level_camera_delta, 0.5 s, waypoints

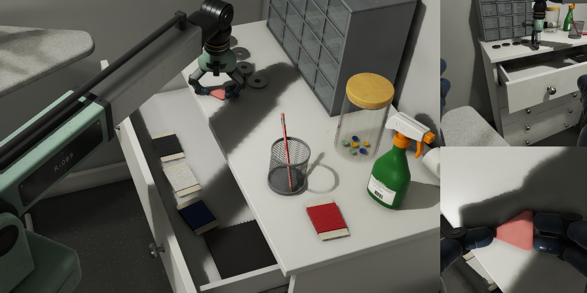R 29 1052 1239, 4 100 5, 100 -4 -5, 35, tips 0 -27 129, 12 25 130, -12 25 130. L -540 892 1373, 100 7 -3, -4 10 -99, 126, tips 0 75 145, 12 -74 147, -12 -74 147. Camera 2002, 2 70 71, 100 -3 0

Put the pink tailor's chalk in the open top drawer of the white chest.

R500490500500500500483t500503500i500497499m500498500 L500500500
